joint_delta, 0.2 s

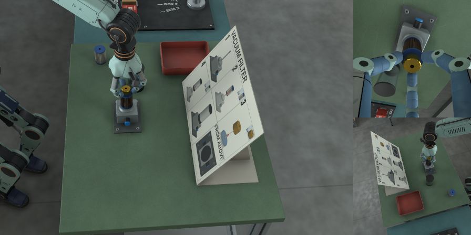R joints 4 33 69 1 68 166, 581 -36 141, 0 1 -100, -99 -17 0, 33, tips 0 -25 147, 22 12 146, -21 12 147. Torso joints 219. Camera 925 -907 1201, -12 60 -79, 96 28 6

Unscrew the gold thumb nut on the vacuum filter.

R500499502500499522499i500500500m500500500
